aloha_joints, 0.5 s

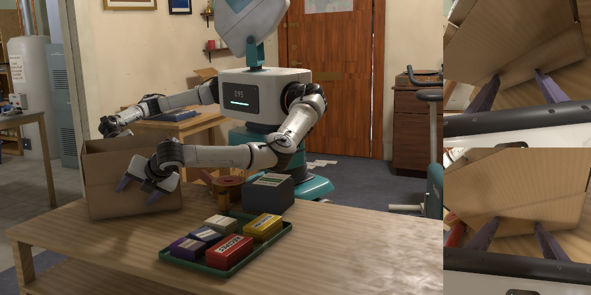R joints 71 52 -78 89 -46 50 -37, 536 -89 72, 13 87 -47, 80 -37 -46, 80. L joints 69 29 -51 52 -70 83 -114, 616 117 73, 3 -82 -58, -77 35 -53, 80. Torso joints 309. Base. Camera 1144 1340 517, -55 -80 -24, -82 57 -6
[1.198, 0.512, -0.882, 0.907, -1.224, 1.446, -1.992, 0.62, 1.248, 0.905, -1.358, 1.546, -0.804, 0.877, -0.638, 0.63, 0.309, 0.000, 0.000, 0.000]

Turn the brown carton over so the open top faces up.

[1.239, 0.479, -0.929, 0.920, -1.291, 1.433, -2.013, 0.62, 1.359, 0.930, -1.493, 1.693, -0.942, 0.740, -0.411, 0.62, 0.309, 0.000, 0.000, 0.000]
